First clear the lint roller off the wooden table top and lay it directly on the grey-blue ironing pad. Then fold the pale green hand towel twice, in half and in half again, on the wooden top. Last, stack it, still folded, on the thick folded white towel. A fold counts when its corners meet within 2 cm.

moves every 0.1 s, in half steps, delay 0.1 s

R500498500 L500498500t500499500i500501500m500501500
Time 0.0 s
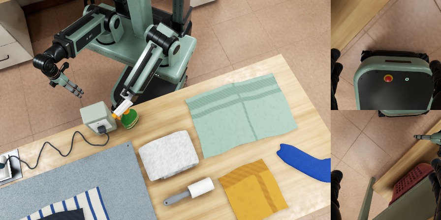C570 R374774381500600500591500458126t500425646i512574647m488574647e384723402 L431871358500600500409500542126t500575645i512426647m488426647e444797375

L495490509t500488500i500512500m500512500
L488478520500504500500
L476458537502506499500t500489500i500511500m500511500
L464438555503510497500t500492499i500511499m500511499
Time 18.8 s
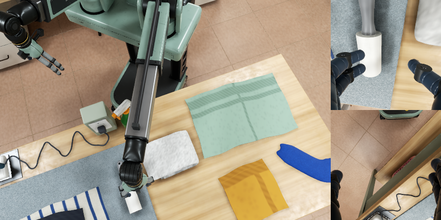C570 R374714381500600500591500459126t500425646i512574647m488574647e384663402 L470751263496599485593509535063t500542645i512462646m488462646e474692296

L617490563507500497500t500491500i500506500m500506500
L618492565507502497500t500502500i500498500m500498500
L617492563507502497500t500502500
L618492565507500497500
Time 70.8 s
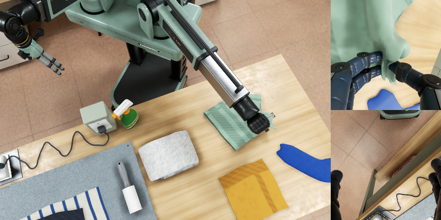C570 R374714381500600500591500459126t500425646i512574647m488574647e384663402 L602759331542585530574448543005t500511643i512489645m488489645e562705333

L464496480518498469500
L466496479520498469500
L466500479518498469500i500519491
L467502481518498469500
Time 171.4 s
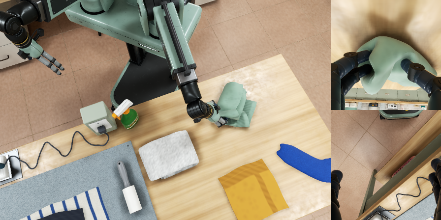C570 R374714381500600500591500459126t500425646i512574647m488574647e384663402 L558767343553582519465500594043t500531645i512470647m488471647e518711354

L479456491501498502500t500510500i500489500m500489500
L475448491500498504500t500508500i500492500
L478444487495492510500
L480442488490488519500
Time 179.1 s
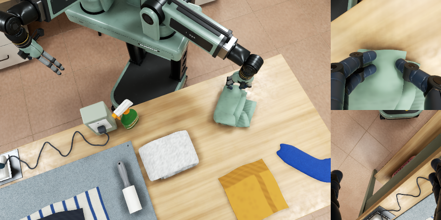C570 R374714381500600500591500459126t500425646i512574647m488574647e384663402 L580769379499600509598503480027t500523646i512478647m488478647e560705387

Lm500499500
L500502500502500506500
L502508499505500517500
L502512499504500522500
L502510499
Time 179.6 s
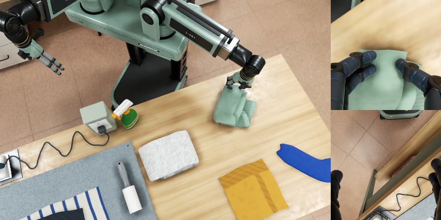C570 R374714381500600500591500459126t500425646i512574647m488574647e384663402 L580770379494599511598508480027t500523646i512478647m488478646e562705387

L500504500
Lt500501500
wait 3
L498502501m500498501
L498504501m500499501
Lt500492498i500506499m500505499
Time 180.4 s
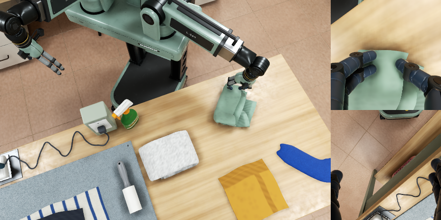C570 R374714381500600500591500459126t500425646i512574647m488574647e384663402 L580771379489599511597513480027t500523645i512478647m488478646e566707386

Lt500485495i500512497m500511497
Lt500480492i500515495m500515495
L499504498t500485494m500513496
Lt500494499i500505499m500508499
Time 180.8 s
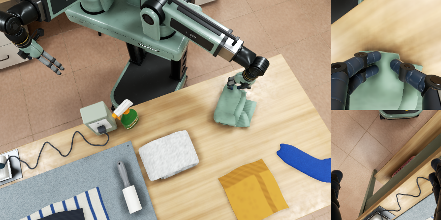C570 R374714381500600500591500459126t500425646i512574647m488574647e384663402 L580771379489599511597513480008t500511642i512488644m488484645e566707386

Lt500503503i500499502m500502501
Lt500506505i500497503m500499502
L500502500
L500504500t500505503
Li500499501m500498502
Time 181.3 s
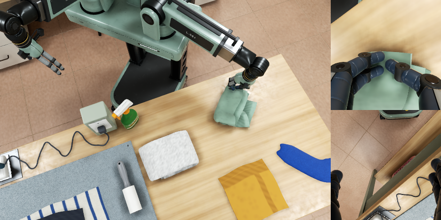C570 R374714381500600500591500459126t500425646i512574647m488574647e384663402 L580772379489599511597513480001t500508642i512490645m488490644e566707386

Lt500504502i500499501
Lt500505502i500498501
hold
L500504500t500505502
Lt500505502i500498500m500497501
Lt500507503i500497501m500495502
Lt500508503i500496501m500494502
Lt500509503m500494502
Lt500509503i500498500m500493502
Lt500508503i500501500m500494503
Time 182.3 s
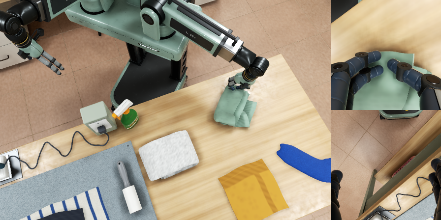C570 R374714381500600500591500459126t500425646i512574647m488574647e384663402 L580772379489599511597513480007t500511644i512485647m488489645e566707386

Lt500508503
Lt500501503i500505500m500499503
Lt500499502i500505500m500501502
Lt500498502i500506500m500502502
Lt500497501i500506500m500503501
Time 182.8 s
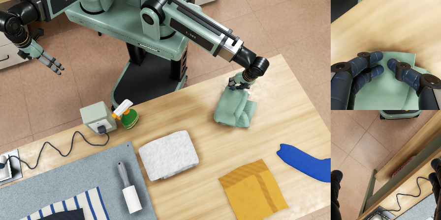C570 R374714381500600500591500459126t500425646i512574647m488574647e384663402 L580771379489599511597513480003t500510645i512489647m488490646e566707386

Lt500496501i500506500m500504501
Lt500496500i500506499m500505500
L497504499t500495500i500506500m500503500
Lt500495500i500506500m500500499
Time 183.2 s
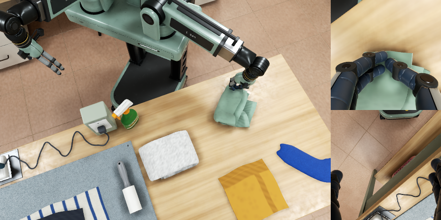C570 R374714381500600500591500459126t500425646i512574647m488574647e384663402 L580771379489599511597513480000t500507646i512495647m488492647e566707386

Lt500498499i500501499m500503499
Lt500487493i500510495m500513495
Lt500477485i500518489m500521491
Lt500472481i500523487m500525488
Lt500475483m500520489
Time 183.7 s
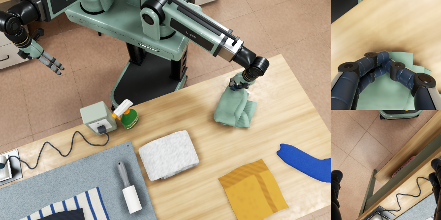C570 R374714381500600500591500459126t500425646i512574647m488574647e384663402 L580771379489599511597513480000t500502644i512497646m488497645e566707386

Lt500477485i500520488
Lt500478485m500518490
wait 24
L500492500
L500482500t500479485i500518489
L500474500t500490492i500508494m500508495
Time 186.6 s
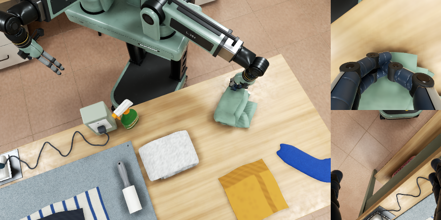C570 R374714381500600500591500459126t500425646i512574647m488574647e384663402 L580771379489599511597513480000t500499643i512500645m488499644e566707386

L500472500t500511500i500488500m500489500
L499478498t500522503i500481501m500479502
Lt500527503i500475502m500481502
L500492496491498499500m500481502
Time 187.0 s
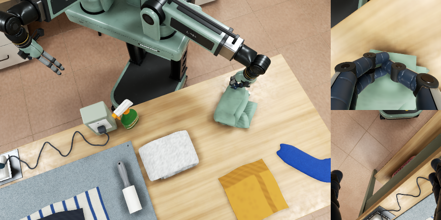C570 R374714381500600500591500459126t500425646i512574647m488574647e384663402 L580767379489599511597513480000t500506642i512493644m488492644e566704386

L502492493482498498500t500512501m500489501
hold
L500496496491498499500i500498500
hold
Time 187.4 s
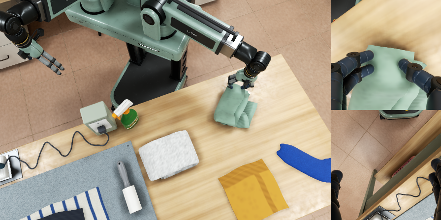C570 R374714381500600500591500459126t500425646i512574647m488574647e384663402 L581766378489599504597511480036t500528645i512474647m488474646e566703388

hold
hold
hold
L498508501497500499500
L498520501
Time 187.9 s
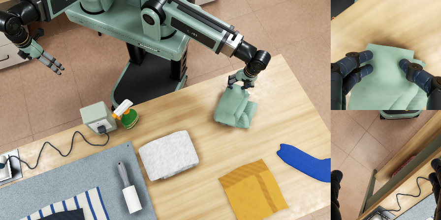C570 R374714381500600500591500459126t500425646i512574647m488574647e384663402 L581766377489599503597511481037t500528645i512473647m488473647e566703389

L498528501
L497528499
L497526499500502500500
L497520499
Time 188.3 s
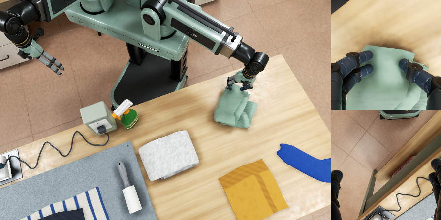C570 R374714381500600500591500459126t500425646i512574647m488574647e384663402 L581771377490599502598510480037t500528645i512473647m488473646e566706389

hold
L498508501
L498506501
Lm500499501
Lt500502501
hold
Lm500498501
hold
Lt500502502
hold
Lt500498500i500503500m500502500
L494506500499500498500t500490497i500509498m500509498
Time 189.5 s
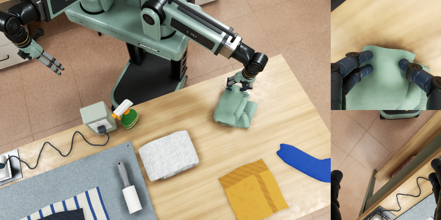C570 R374714381500600500591500459126t500425646i512574647m488574647e384663402 L581772377490600501597510479037t500527646i512473647m488473646e565707389

L492508501t500481493i500516496m500516496
L490506502500500500500t500473489i500521493m500522493
L490506502t500476489i500519493m500522493
L492504501501498504500t500483493i500514495m500519494
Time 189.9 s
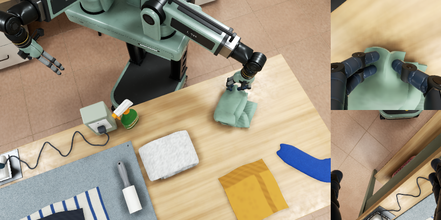C570 R374714381500600500591500459126t500425646i512574647m488574647e384663402 L580772378491600501597509479012t500513641i512486643m488481645e564707390

L492504501502498506500t500489496i500510497m500516495
L492504501502500506500t500490497i500509498m500514496
L494506500t500487494i500512496m500517494
L494508500t500486493
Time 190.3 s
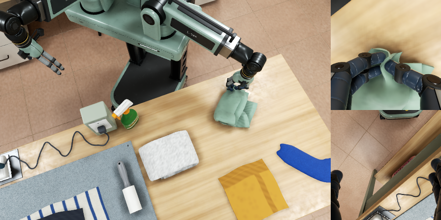C570 R374714381500600500591500459126t500425646i512574647m488574647e384663402 L579772378489599501597512480000t500507639i512492643m488488644e564708390

L496508500503500501500t500486494
Lt500487495i500510496m500515495
Lt500485493i500513494m500517493
Lt500484492i500514494m500518493
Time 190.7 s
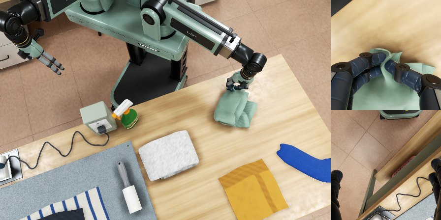C570 R374714381500600500591500459126t500425646i512574647m488574647e384663402 L578772378488599502597512480000t500507640i512492644m488488645e565708390

Lt500483491m500519492
Li500514493
hold
Li500514493
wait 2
L493498498502498495500
L490488497503494490500
L484472491509490484500
L477456485514486482500t500482491i500515493m500519491
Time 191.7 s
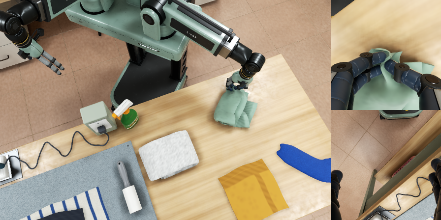C570 R374714381500600500591500459126t500425646i512574647m488574647e384663402 L578771378491600503598509482000t500506641i512493644m488489645e563707390

L469446476521486481500
L460446470524484484500t500482490m500520491
L454452464526484483500i500516492
L449458462525484482500i500517492
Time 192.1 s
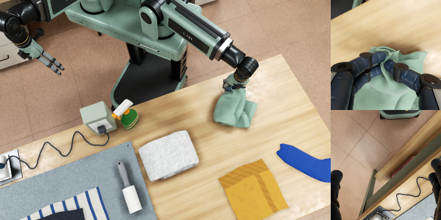C570 R374714381500600500591500459126t500425646i512574647m488574647e384663402 L573763374501599514600501491000t500506641i512492644m488489645e554701383

L447462459524484478500t500482490
L445468459521484477500
L445474459518486474500t500481489m500520490
L444478462514488471500
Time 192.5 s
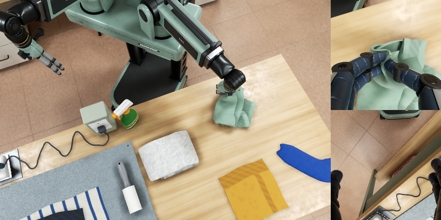C570 R374714381500600500591500459126t500425646i512574647m488574647e384663402 L564757368512595528599488499000t500506642i512493645m488490646e543697372

L444482462514490469500
L444486462511490468500
L446490461506492467500
L447492463502492467500m500520490
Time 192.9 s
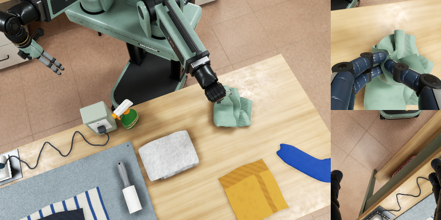C570 R374714381500600500591500459126t500425646i512574647m488574647e384663402 L555754361527589536595470504000t500506641i512493645m488490645e529698363

L447496465499494466500
L446500466497496465500
L447504465495498465500
L448504467493500466500
